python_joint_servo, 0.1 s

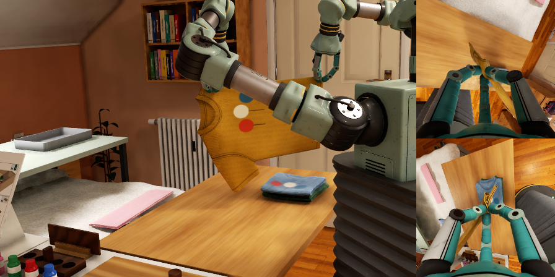R joints 126 15 -90 87 -115 118 34, 511 -33 396, 34 -2 -94, -94 2 -34, 6, tips 0 -7 146, 9 8 147, -10 8 147. L joints 133 52 -102 90 -116 119 -4, 521 345 395, 34 -1 -94, 94 -2 34, 7, tips 0 7 145, 10 -9 147, -10 -9 147. Torso joints 316. Base. Camera -899 885 558, 92 -34 -21, -35 -93 -5
right.servo_j([2.201, 0.268, -1.574, 1.516, -1.999, 2.059, 0.587])
right.gripper.move(0.006)
right.move_thumb(0.000, -0.007, 0.146)
right.move_index(0.009, 0.008, 0.147)
right.move_middle(-0.010, 0.008, 0.147)
left.servo_j([2.313, 0.912, -1.772, 1.568, -2.028, 2.073, -0.078])
left.gripper.move(0.007)
left.move_thumb(0.000, 0.007, 0.145)
left.move_index(0.010, -0.009, 0.147)
left.move_middle(-0.010, -0.009, 0.147)
torso.move(0.316)
base.move(0.000, 0.000, 0.000)

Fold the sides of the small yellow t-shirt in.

right.servo_j([2.197, 0.285, -1.578, 1.510, -2.003, 2.042, 0.554])
right.gripper.move(0.000)
right.move_thumb(0.000, -0.001, 0.142)
right.move_index(0.011, 0.006, 0.147)
right.move_middle(-0.011, 0.006, 0.147)
left.servo_j([2.313, 0.912, -1.760, 1.592, -2.033, 2.072, -0.031])
left.gripper.move(0.000)
left.move_thumb(0.000, 0.002, 0.143)
left.move_index(0.010, -0.006, 0.147)
left.move_middle(-0.010, -0.006, 0.147)
